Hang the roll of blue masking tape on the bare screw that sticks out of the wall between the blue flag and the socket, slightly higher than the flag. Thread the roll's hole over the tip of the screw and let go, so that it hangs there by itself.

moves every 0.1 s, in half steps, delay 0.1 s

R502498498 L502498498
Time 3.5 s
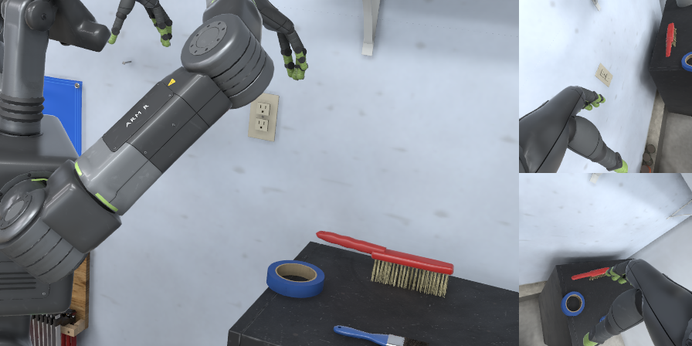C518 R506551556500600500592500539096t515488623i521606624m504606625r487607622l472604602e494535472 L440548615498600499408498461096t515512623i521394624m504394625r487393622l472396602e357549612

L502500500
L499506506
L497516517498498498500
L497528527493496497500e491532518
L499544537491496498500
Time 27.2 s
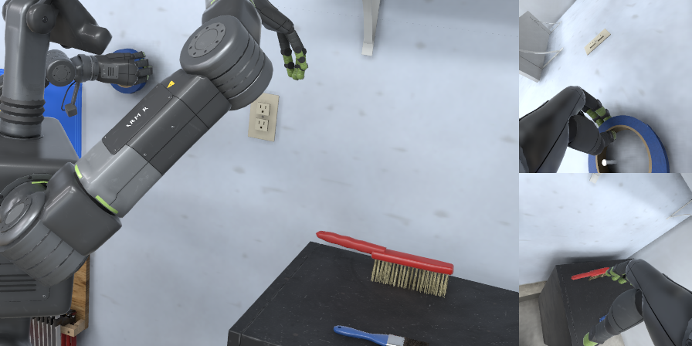C518 R506551556500600500592500539096t515488623i521606624m504606625r487607622l472604602e494536472 L431580674535500594406499535010t515468624i520443626m504443625r488451620l472447609e331606604

L504512497e499508496
Re500492500 L504508497
L504510497500500500500e500510498
hold
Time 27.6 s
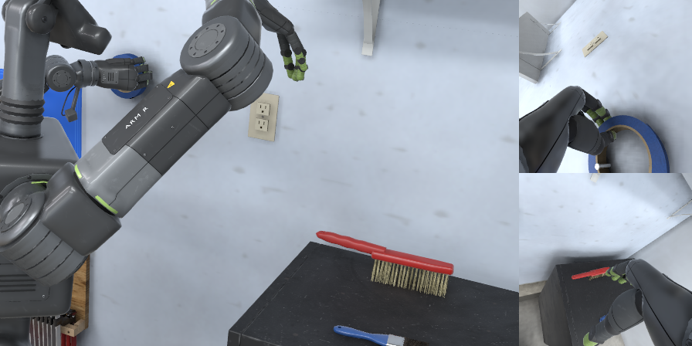C518 R506551556500600501592500539096t515488623i521606624m504606625r487607622l472604602e494535472 L431582674535500594406499535010t515468624i520443626m504443625r488451620l472447609e330606603

hold
hold
hold
L502498498t499475490i500516493m501508496r500502499
Lt499491498i500506498m500503499r500501500
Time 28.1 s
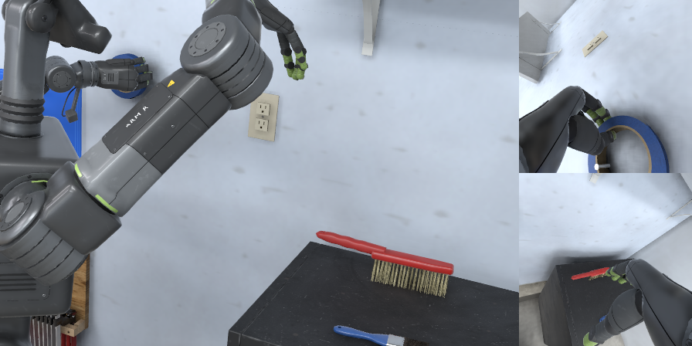C518 R506551556500600500592500539096t515488623i521606624m504606625r487607622l472604602e494536472 L431582674535500594406499535010t515468624i521443626m504443625r488451620l472447609e330607603

Lt500501500i500499500m500499500r500499500
Lt500501500i499498500l500498500
Lt500501500i499498500m500498500r500497500l500497500
Lt500501500i500498500m500497500r500497500l500496500
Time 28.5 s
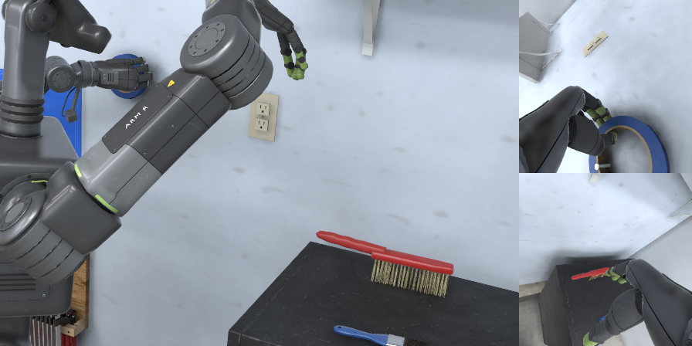C518 R506551556500600500592500539096t515488623i521606624m504606625r487607622l472604602e494536472 L431582674535500594406499535014t515471625i520440626m504441625r488450620l472445609e330607603

Lt500504500i500494500m500494500r500492501l500493500
Lt500508499i500490499m500490500r500486501l500484500
Lt500511499i500486499m500486500r500481501l500484501
Lt500508500r500486501l500488501
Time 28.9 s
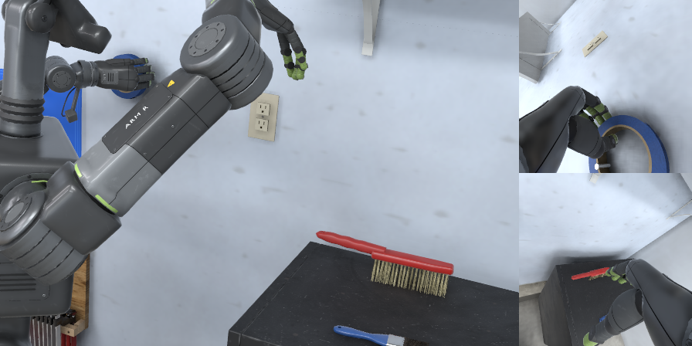C518 R506551556500600500592500539096t515488623i521606624m504606625r487607622l472604602e494536472 L431582674535500594406499535032t515478624i520431625m504431625r488435621l472430609e330607603

Lr500489501l500492500
hold
hold
Ll501499500
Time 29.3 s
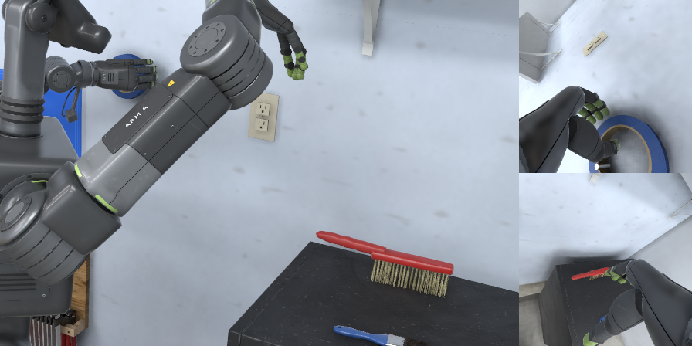C518 R506551556500600500592500539096t515488623i521606624m504606625r487607622l472604602e494536472 L431582674535500594406499535042t515482625i520425625m504425625r488425622l473422609e330607603

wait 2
L500498488t500502500i501498501m500497500r500497500l500497500
L494498479t500508500i501492501m500491500r500491500l500494500
L488498468t500513500i500487500m500487500r500486500l500488499
L485498460t500517500i500484500m500484500r500483500l500486497
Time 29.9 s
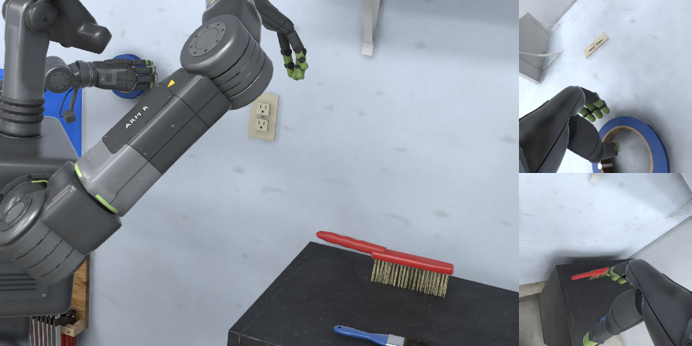C518 R506551556500600500592500539096t515488623i521606624m504606625r487607622l472604602e494536472 L429582670535500594406499535062t515492625i521414626m504414625r488413622l472412609e329607601

L483498454t500518500i500483500m500483500r500484499l500485495
L482498448t500517498i500484499m500482500r500484499l500486494e481516465
Re500496502 L482498444t500511498i500489498r500491500l499490495
L481500440r500493500e482518455
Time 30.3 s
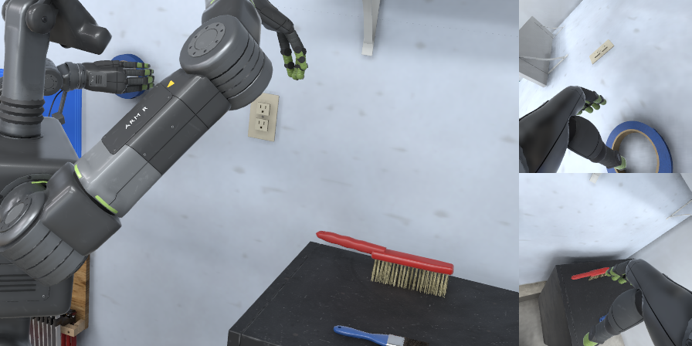C518 R506551556500600500592500539096t515488623i521606624m504606625r487607622l472604602e494536472 L426583661535500594406499535096t515510624i521396625m503395626r488396622l472397603e325610593

L481498442
L484502448
L489498461
L495498472
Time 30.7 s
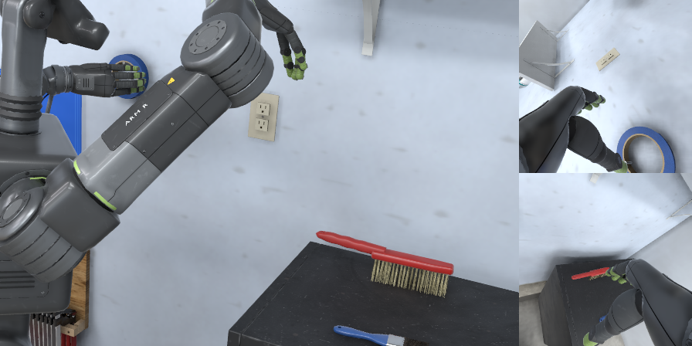C518 R506551556500600500592500539096t515488623i521606624m504606625r487607622l472604602e494535472 L421582650535500594406499535096t515512623i521396625m503394626r488393622l472399604e321612584

L499500486
hold
hold
hold
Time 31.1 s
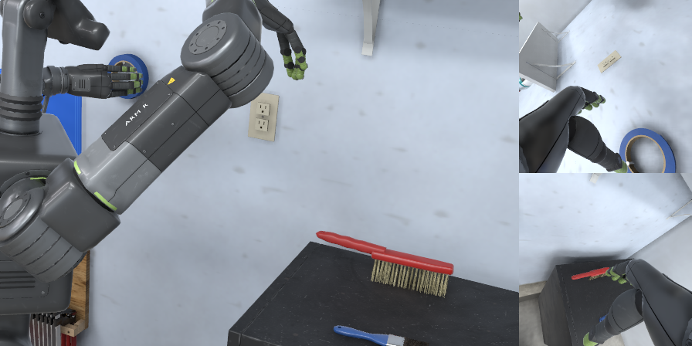C518 R506551556500600500592500539096t515488623i521606624m504606625r487607622l472604602e494535472 L421583649535500594406499535096t515512623i521396625m503394626r488393622l472399604e321613583

hold
hold
hold
hold
